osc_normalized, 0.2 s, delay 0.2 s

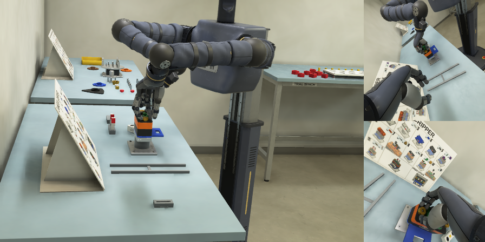R 439 40 997, 0 0 -100, 86 -51 0, 20, tips 10 29 124, 24 64 125, 5 64 125, -10 42 56, -22 42 51. L 582 291 1088, 0 0 -100, 34 94 0, 26, tips 14 -26 124, 24 -67 125, 6 -67 125, -10 -40 66, -22 -39 60. Base. Camera 1465 1550 1490, -60 -76 -27, -79 60 8

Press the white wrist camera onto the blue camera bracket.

[0.000, 0.000, 0.000, 0.000, 0.000, 0.000, 0.50, 0.022, -0.006, 0.000, 0.000, 0.000, 0.000, 0.004, 0.007, 0.000, 0.000, -0.013, 0.021, 0.002, -0.007, 0.021, 0.000, 0.000, 0.000, 0.000, 0.000, 0.000, 0.45, 0.000, 0.000, 0.000, 0.000, 0.000, 0.000, 0.000, 0.000, 0.000, 0.000, 0.000, 0.000, 0.000, 0.000, 0.000, 0.000, 0.000, 0.000]
